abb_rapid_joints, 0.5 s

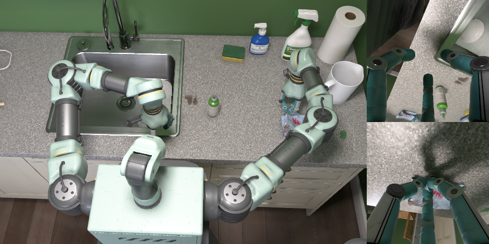R joints 86 52 -94 59 -128 121 -109, 507 -482 945, -28 0 -96, -25 -97 8, 0, tips 0 -9 149, 5 3 149, -8 4 149. L joints 95 16 -80 126 -120 119 127, 335 20 1069, 0 0 -100, 54 84 0, 46, tips 0 31 147, 27 -15 146, -27 -15 146. Torso joints 409. Camera -235 -117 2169, 48 4 -88, 4 -100 -2
T_ROB_R: MoveAbsJ [85.8,51.5,-94.4,58.8,-128.0,120.8,-109.1], vmax, fine, tool0;
T_ROB_R: g_MoveTo 0.5;
T_ROB_R: Set_thumb [0.0,-9.4,148.7];
T_ROB_R: Set_index [5.4,3.3,149.2];
T_ROB_R: Set_middle [-8.0,4.2,149.2];
T_ROB_L: MoveAbsJ [95.0,16.1,-79.9,125.5,-120.0,119.3,127.0], vmax, fine, tool0;
T_ROB_L: g_MoveTo 46.4;
T_ROB_L: Set_thumb [0.0,30.9,146.6];
T_ROB_L: Set_index [27.3,-15.2,146.5];
T_ROB_L: Set_middle [-27.5,-15.3,146.3];
Set_torso [409.5];

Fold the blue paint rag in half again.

T_ROB_R: MoveAbsJ [85.9,51.8,-94.4,59.3,-128.0,120.9,-109.0], vmax, fine, tool0;
T_ROB_R: g_MoveTo 9.2;
T_ROB_R: Set_thumb [0.0,6.8,140.5];
T_ROB_R: Set_index [-14.9,-8.3,136.1];
T_ROB_R: Set_middle [12.0,-7.3,136.3];
T_ROB_L: g_MoveTo 46.3;
T_ROB_L: Set_thumb [0.0,31.2,147.1];
T_ROB_L: Set_index [27.2,-15.5,146.8];
T_ROB_L: Set_middle [-27.9,-15.8,146.6];
